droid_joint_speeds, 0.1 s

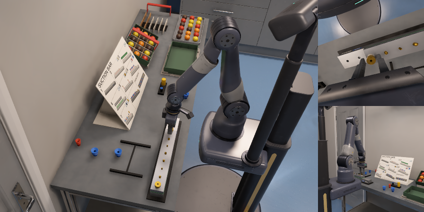R joints -15 22 125 0 32 -165, 319 71 86, 1 0 -100, -1 100 0, 35. Torso joints 554. Base. Camera 204 1053 1213, 13 -70 -71, -97 -22 5

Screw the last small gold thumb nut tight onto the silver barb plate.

[0.01, 0.00, 0.00, 0.00, 0.00, -0.01, 0.86, 0.000, 0.000, 0.000, 0.00]
